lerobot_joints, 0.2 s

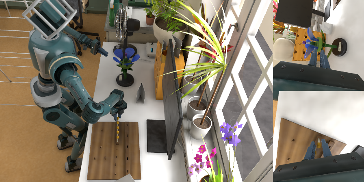R joints 65 87 -98 126 -111 65 -58, 288 -363 808, 0 0 -100, 98 21 0, 23. L joints 28 70 -60 129 -146 4 -67, 401 109 946, 54 -80 -24, -14 20 -97, 11. Torso joints 391. Base. Camera -127 -1315 2111, 35 61 -71, 89 -44 6
{"right_j1.pos": 65.2, "right_j2.pos": 86.8, "right_j3.pos": -97.6, "right_j4.pos": 126.1, "right_j5.pos": -111.5, "right_j6.pos": 65.5, "right_j7.pos": -57.9, "right_grip.pos": 21, "left_j1.pos": 27.6, "left_j2.pos": 69.8, "left_j3.pos": -59.9, "left_j4.pos": 129.5, "left_j5.pos": -146.1, "left_j6.pos": 3.8, "left_j7.pos": -67.3, "left_grip.pos": 10, "t1.pos": 391.1, "forward.pos": 0.0, "left.pos": 0.0, "turn_left.pos": 0.0}

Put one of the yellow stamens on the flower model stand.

{"right_j1.pos": 65.2, "right_j2.pos": 86.8, "right_j3.pos": -97.6, "right_j4.pos": 126.1, "right_j5.pos": -111.5, "right_j6.pos": 65.5, "right_j7.pos": -57.9, "right_grip.pos": 17, "left_j1.pos": 27.6, "left_j2.pos": 69.8, "left_j3.pos": -59.9, "left_j4.pos": 129.5, "left_j5.pos": -146.1, "left_j6.pos": 3.8, "left_j7.pos": -67.3, "left_grip.pos": 10, "t1.pos": 391.1, "forward.pos": 0.1, "left.pos": 0.0, "turn_left.pos": 0.0}
